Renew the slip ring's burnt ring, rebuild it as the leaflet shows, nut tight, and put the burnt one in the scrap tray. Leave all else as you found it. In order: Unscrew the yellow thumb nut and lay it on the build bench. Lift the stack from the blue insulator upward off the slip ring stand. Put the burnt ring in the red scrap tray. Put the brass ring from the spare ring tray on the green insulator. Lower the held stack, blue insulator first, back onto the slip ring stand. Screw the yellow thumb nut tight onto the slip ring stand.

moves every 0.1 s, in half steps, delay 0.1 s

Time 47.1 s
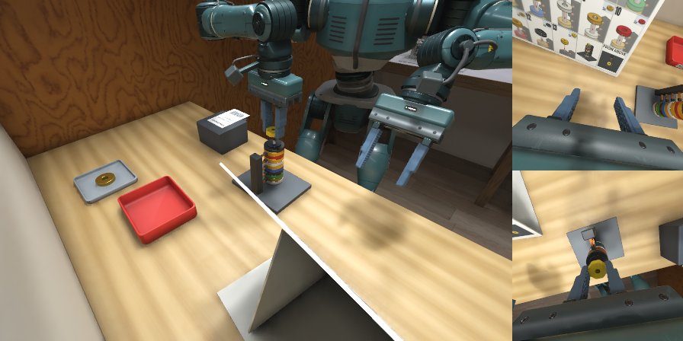C538 R506572376499600500436499577029e472526443 L549574338458582460431499572063e647530367

R410488529501496498500 L421494564
R399502533 L417494570
R398522535502498501500 L417494573
R405538532500496503500 L416494575
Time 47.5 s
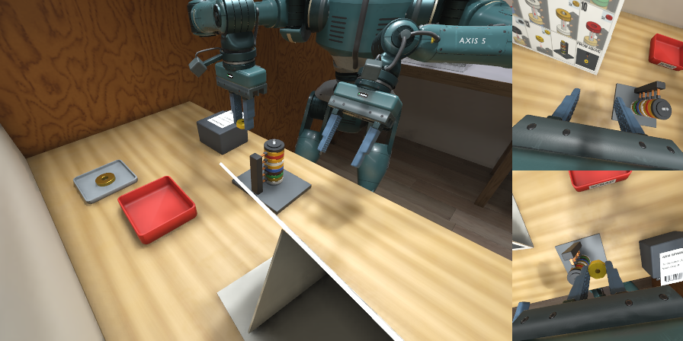C538 R486572383500600501434500575029e464527454 L533573352458582460431500572063e630530366

R412558530 L414494574e407492509
R420572526500496500500e478522544 L414496574e405490515
R425584525e484528535 L421496568e410494521
R436588520500496500500e489532529 L428496561e419496523
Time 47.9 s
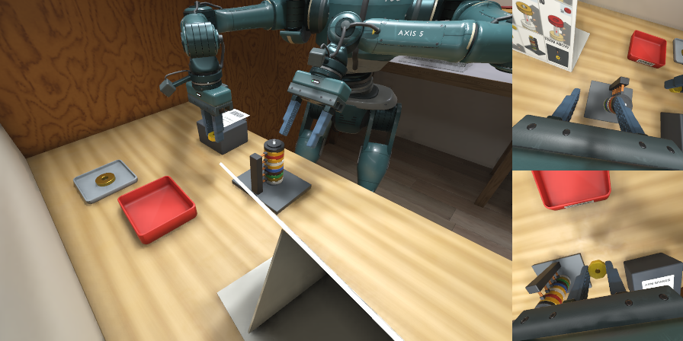C538 R471584388500600501432499573029e460531461 L517572365458582460431500572063e615529368

R452592515 L447498546e443496520
R469590509 L467500528
R485572504 L486498512
R496554502
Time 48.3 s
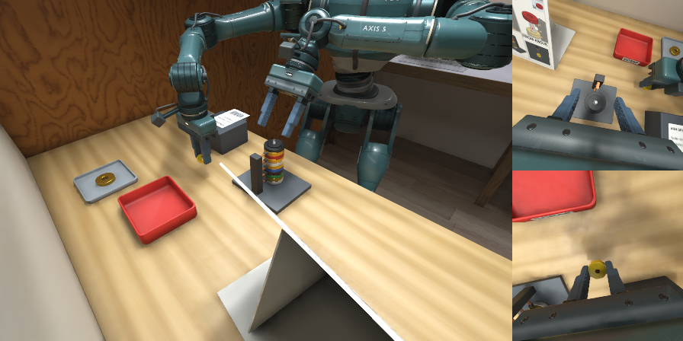C538 R462605391500600501431499573029e459539465 L507571374458582460431500572063e601529372

R500536500 L500500500
R501526498
hold
hold
